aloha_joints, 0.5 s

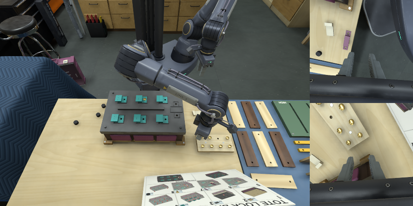R joints 19 50 41 77 -52 76 5, 562 -198 135, -1 0 -100, 44 -90 -1, 32. L joints -11 25 37 115 -31 65 -51, 318 23 203, 0 0 -100, -90 44 0, 30. Torso joints 530. Base. Camera 692 -527 770, -49 33 -81, 57 82 -1
[-0.196, 0.429, 0.639, 1.999, -0.543, 1.130, -0.884, 0.28, 0.335, 0.867, 0.717, 1.337, -0.902, 1.319, 0.091, 0.29, 0.530, 0.000, 0.000, 0.000]

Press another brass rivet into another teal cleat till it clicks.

[-0.197, 0.429, 0.639, 1.999, -0.542, 1.130, -0.883, 0.28, 0.270, 1.051, 0.625, 1.215, -0.964, 1.225, 0.129, 0.29, 0.530, 0.000, 0.000, 0.000]
